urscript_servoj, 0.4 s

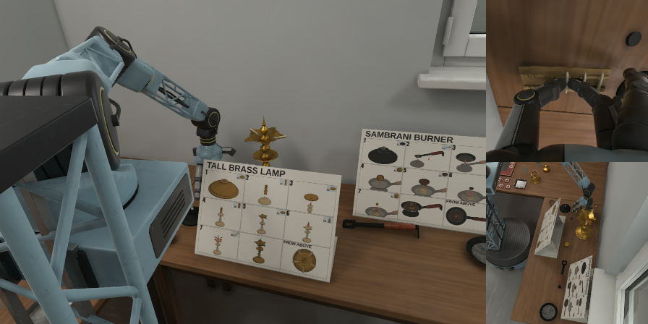R joints -29 89 -41 66 61 49 154, 827 101 33, -5 0 -100, -100 -3 5, 1, tips 0 -13 176, 30 106 170, 0 11 178, -30 106 170. Torso joints 732. Camera -279 -336 805, 83 23 -50, 22 -97 -7
servoj([-0.5079, 1.5468, -0.7092, 1.1578, 1.0733, 0.8623, 2.6857])
rq_move(254)
set_thumb([0.000, -0.013, 0.176])
set_index([0.030, 0.106, 0.170])
set_middle([0.000, 0.011, 0.178])
set_ring([-0.030, 0.106, 0.170])
set_torso([0.732])

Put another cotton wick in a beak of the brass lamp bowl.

servoj([-0.5125, 1.5223, -0.7020, 1.1912, 1.0794, 0.8424, 2.6539])
rq_move(255)
set_thumb([0.000, -0.010, 0.174])
set_index([0.030, 0.106, 0.171])
set_middle([0.000, 0.004, 0.176])
set_ring([-0.030, 0.106, 0.171])
